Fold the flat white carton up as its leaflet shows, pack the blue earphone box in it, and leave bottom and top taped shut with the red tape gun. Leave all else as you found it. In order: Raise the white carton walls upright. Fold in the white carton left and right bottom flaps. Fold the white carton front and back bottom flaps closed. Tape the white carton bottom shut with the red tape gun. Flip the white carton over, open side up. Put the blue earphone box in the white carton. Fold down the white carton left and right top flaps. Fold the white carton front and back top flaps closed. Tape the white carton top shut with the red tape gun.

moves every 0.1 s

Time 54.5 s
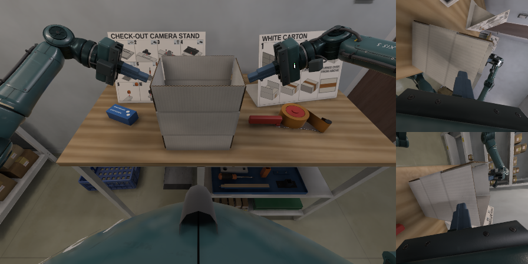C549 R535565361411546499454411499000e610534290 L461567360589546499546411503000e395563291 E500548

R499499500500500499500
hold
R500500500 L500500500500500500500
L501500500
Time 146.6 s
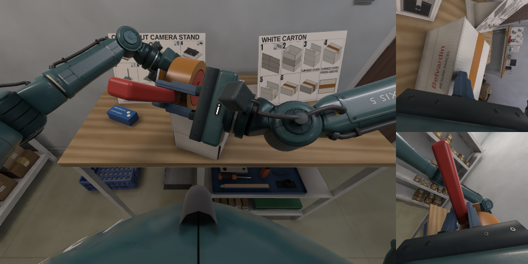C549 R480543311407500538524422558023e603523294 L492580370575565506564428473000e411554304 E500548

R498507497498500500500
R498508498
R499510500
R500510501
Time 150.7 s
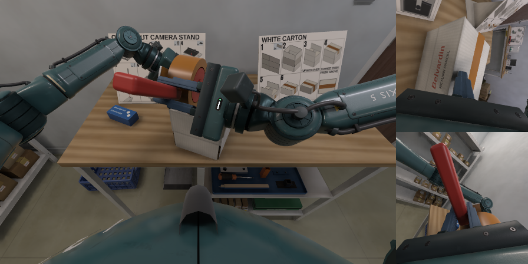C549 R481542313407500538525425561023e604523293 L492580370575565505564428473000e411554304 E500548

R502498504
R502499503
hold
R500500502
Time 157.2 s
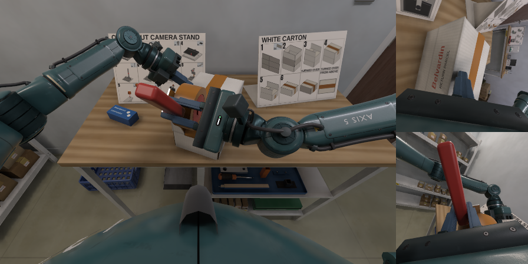C549 R482554316407500538529437572023e606536294 L492580370576565506564428473000e411554304 E500548

R506496513496501502500
R506497514496501502500
R505499513497501501500
R504500511498501501500
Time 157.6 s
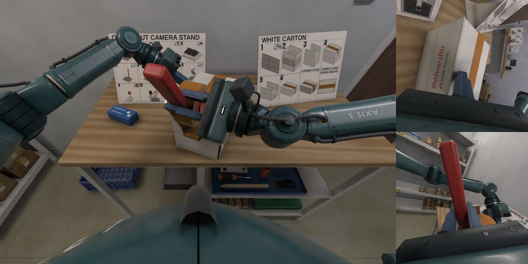C549 R483552319407500537531443576023e608537292 L492580370575565506564428473000e411554304 E500548

hold
hold
hold
R501503503
R499503499502501498500
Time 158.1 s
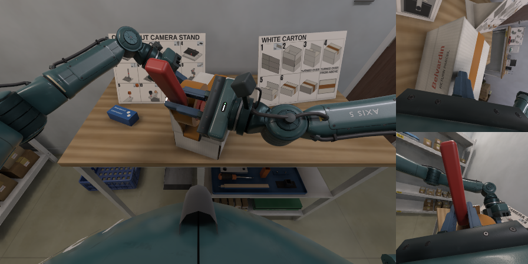C549 R484551320407499538532445577023e608537292 L492580370575565506564428473000e411554304 E500548

R497501494503501498500
R495499490
R495498488502500499500
R497499491e496492503
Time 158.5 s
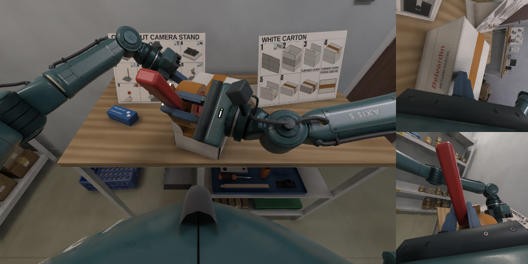C549 R482551316408500539532442575022e606535293 L492580370575565506564428473000e411554304 E500548

R498499495
hold
hold
hold
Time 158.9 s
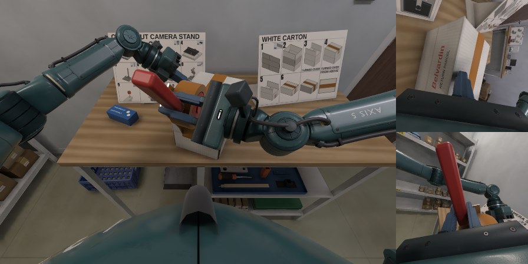C549 R481551315408500538531442575022e605533294 L492579370576565506564428473000e411554304 E500548

R501495496
R503491490
R507487483
R507489486
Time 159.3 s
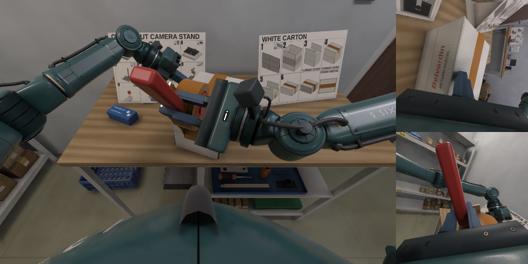C549 R483547311408500539531442575022e607530292 L492579370576565505564428473000e411554304 E500548

R503494494
hold
hold
R500500500
R500499500
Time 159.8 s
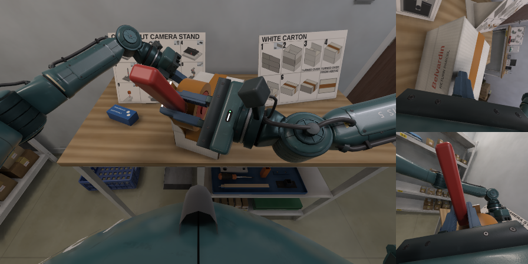C549 R484546309408500538531442575022e607529291 L492579370576565505564428473000e411554304 E500548

R501494501
R503487502500499500500
R506477504
R511470505499500501500e512478482
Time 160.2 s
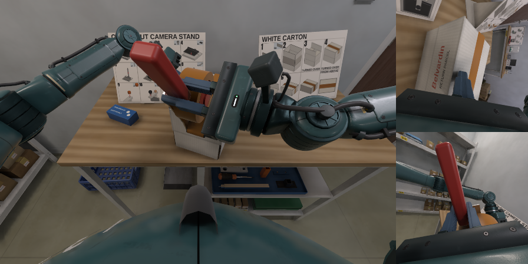C549 R486539310407500538531443576022e610525288 L492579370576565505564428473000e411554304 E500548

R515471506498501501500
R519475510498501501500
R524480516498500502500
R528484521497500502500
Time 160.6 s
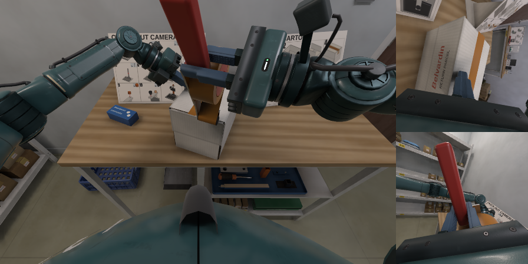C549 R495529316407500538532448579022e618521278 L492580370576565505564428473000e411554304 E500548

R529488524497500502500
R528490526497500502500
R527493526496500502500
R526493526496501502500
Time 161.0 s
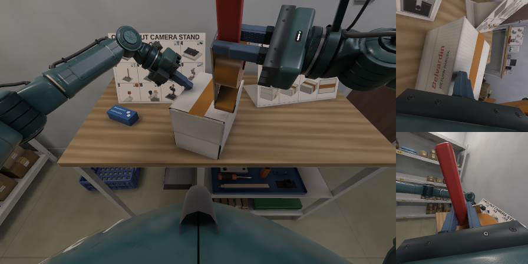C549 R508525327407500538534455583022e624527269 L492580370575565505564428473000e411554304 E500548

R526494526497501501500
R526495528497500501500
R525496529497500502500
R525497530497501502500
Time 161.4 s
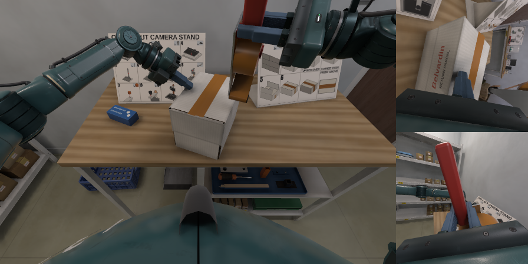C549 R519524339408500538535461585022e626531267 L492580370575565505564428473000e411554304 E500548

R524497531497501502500
R523497531496500502500
R522497531496500501500
R521498531497500501500
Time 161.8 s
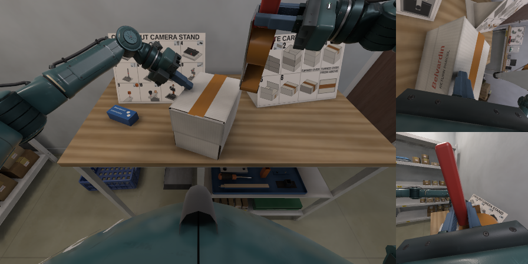C549 R530523353408500538536467587022e625532269 L492580370575565505564428473000e411554304 E500548

R519499533497500502500
R520500535497501502500
R520500537497501501500
R520501539497501501500
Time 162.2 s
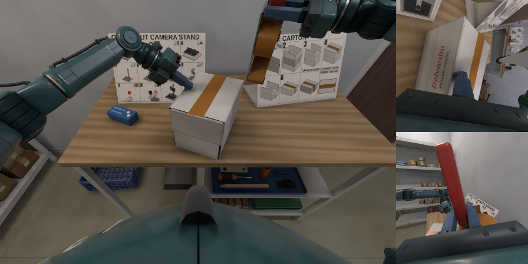C549 R539523369408500538537473589022e621533277 L492580370575565505564428473000e411554304 E500548

R518502538497500502500
R516503537497500502500
R515505533497501502500
R514506530497501502500
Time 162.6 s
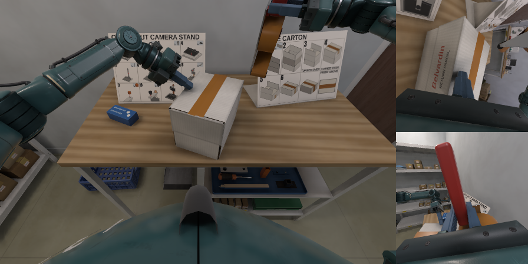C549 R546526384408499538537479590022e612533287 L492580370575565505564428473000e411554304 E500548

R511510525497501501500
R509515521497501501500
R508526517498500501500
R506537515499500501500
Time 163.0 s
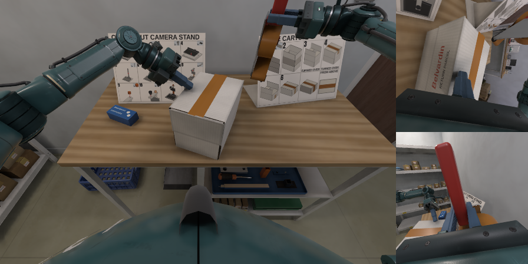C549 R550535393408499538538484591022e605537295 L492580370575565505564428473000e411554304 E500548

R503540510
R500538505499500500500
R498534503
R496531502
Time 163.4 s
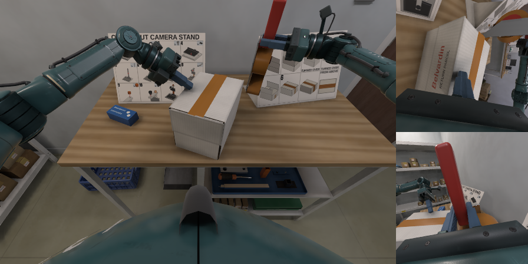C549 R550552396408500538538485591022e600545298 L492580370575565505564428473000e411554304 E500548

R497523500
R498515499
R499506500
R499502500500500500500
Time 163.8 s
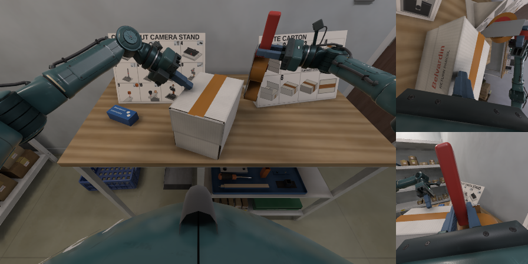C549 R549558396408500538538485591022e599549298 L492580370575565505564428473000e411554304 E500548

R500499500
hold
R500499500
R499499499 L499505498 B501499500
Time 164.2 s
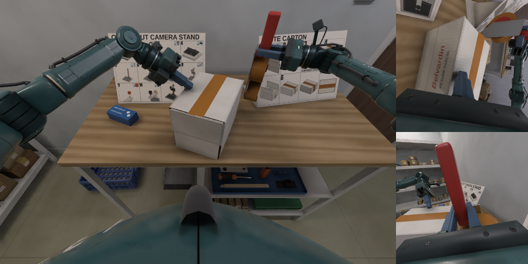C549 R549558395408500538538485591022e599549298 L492580370575565505564428473000e411554304 E500548

R498499498 L498505496 B503498500
R497500496 L496505495 B504497500
R495500494 L495505493 B506496500
R495499493 L494505492 B507495500
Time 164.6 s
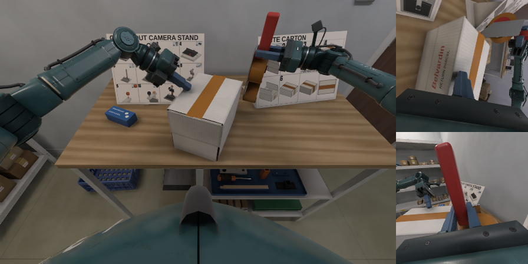C549 R548558394408500538538485591022e601549296 L491580368576565505564428473000e408554303 E500548

R494498492 L493505491 B509494500
R493499491 L492505490 B510493500
R492499490 L492505489 B511492500
R491500489 L491505488 B511491500
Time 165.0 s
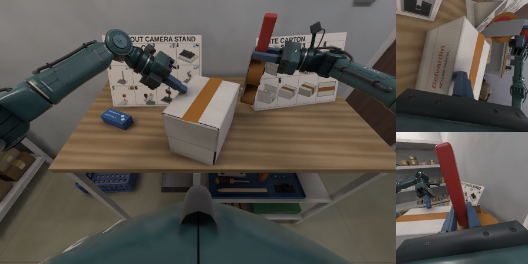C549 R544558389408500538538485591022e605549292 L487580363575565505564428473000e403555299 E500548

R491499488 L491504488 B512491500
R492500488 L491505487 B512491500
R491500488e509496492 L491505487 B513491500
R491500488 L491505487e487499491 B512491500
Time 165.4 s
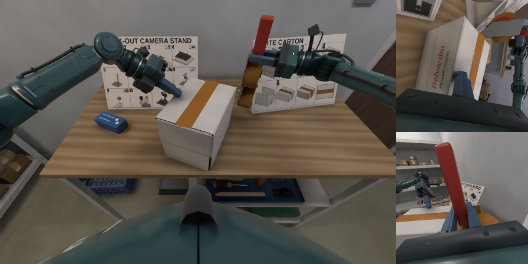C549 R540557384408500539538485591022e609548288 L483579358575565505564428473000e397555295 E500548

R491499489 L491505488 B512491500
R491499489 L492504489 B511492500
R492499489 L492505490 B511492500
R493499491 L493505491 B510493500
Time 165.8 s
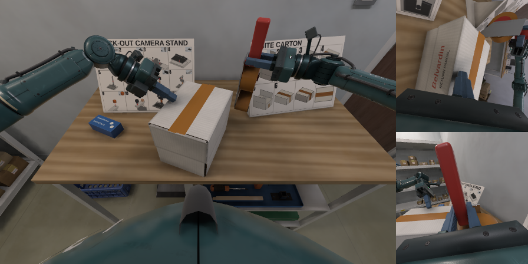C549 R536558379408500538538485591022e612548286 L480580353575565505564428473000e392555292 E500548

R494500492 L494505492 B509494500
R495500494 L495504494 B507495500
R496499495 L496504495 B506495500
R497499496 L497505497 B504497500
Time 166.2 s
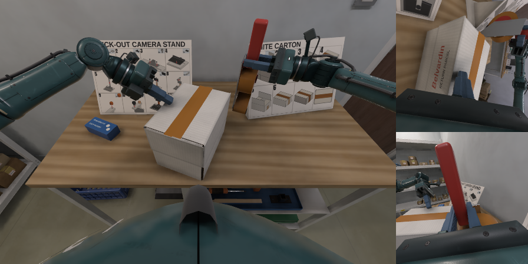C549 R534558376408500538538485591022e614548284 L478580350575566505564428473000e390555289 E500548

R498500498 L498505498 B502498500
hold
hold
R499499501 L500500500500500500500
R496495503499500500500
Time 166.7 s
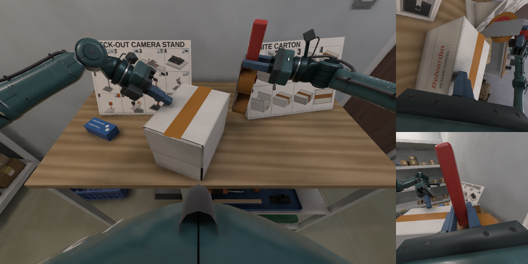C549 R534558376408500538538485591022e614548284 L477580349576565505564428473000e389556289 E500548

R491490506498500501500
R484483512497500502500
R479480519495500502500
R478485523493500503500
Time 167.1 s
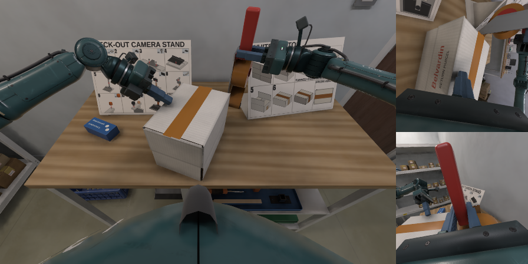C549 R529553380408499538538490592022e609545290 L477580349576565505564428473000e389556289 E500548

R479492526491500504500
R482498527489501505500
R483500527488501505500
R485500527487501506500
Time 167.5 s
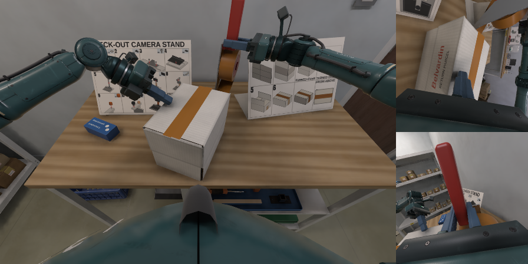C549 R519551393408500538538510592022e596543300 L477580349576565505564428473000e389556289 E500548

R487501526487501506500
R488505522487500505500
R489507517488500505500
R492507511491501504500
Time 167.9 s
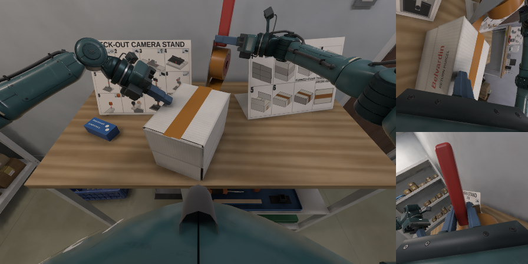C549 R513553402408500538536531588022e582544307 L477580349576565505564428473000e389556289 E500548

R496505506495501502500
R499501503498500501500
R500499501499500501500
hold
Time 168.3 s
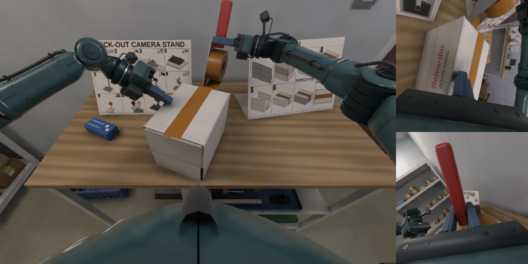C549 R512554404408500539536537586022e578545308 L477580349576565505564428473000e389556289 E500548

hold
hold
R499499498
R499499497
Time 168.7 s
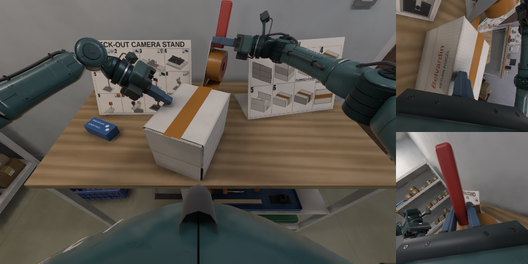C549 R512554404408499539536537586022e579545308 L477580349576565505564428473000e389556289 E500548

R499499496
R498498494
R497498493
R498499494
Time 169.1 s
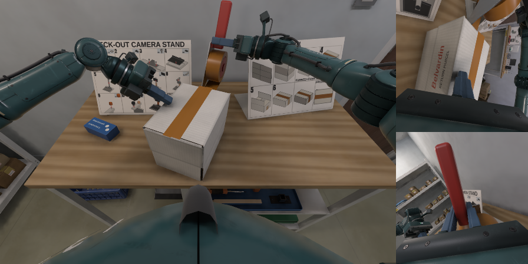C549 R511554401408499539536536586022e582545307 L477580349576565505564428473000e389556289 E500548

R497500495
R497500496
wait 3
L500502501
L500503501
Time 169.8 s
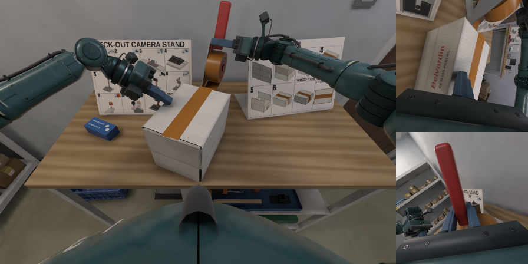C549 R511554400408499539536535586022e584545306 L477580349576565505564428473000e389556289 E500548

L500504501
L500505501
hold
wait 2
R499499498
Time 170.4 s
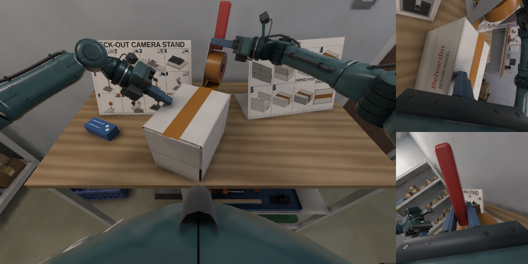C549 R511554400408499539536535586022e584545306 L477580349576565505564428473000e389556289 E500548

R499499497
R498500497
R497500497
hold
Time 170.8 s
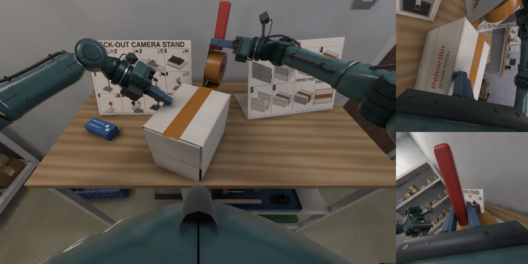C549 R510554399408499539537535586023e585545306 L477580349576565505564428473000e389556289 E500548

hold
hold
R499498499
R499496499
R499493499
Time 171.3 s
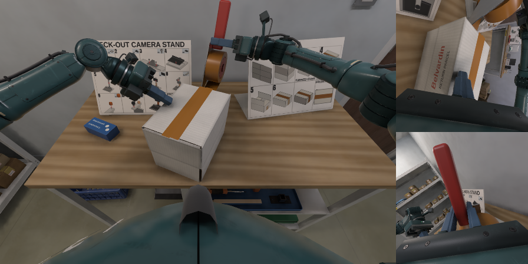C549 R510553399408500539537535586023e585544306 L477580349576565505564428473000e389556289 E500548

R499491499
R499491499
R499491499
R499493499
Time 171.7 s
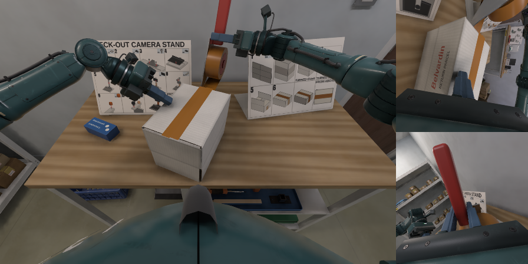C549 R510549399408499539537535586023e586542306 L477580349576565505564428473000e389556289 E500548

R499495500
R499497500
hold
hold
R499500499
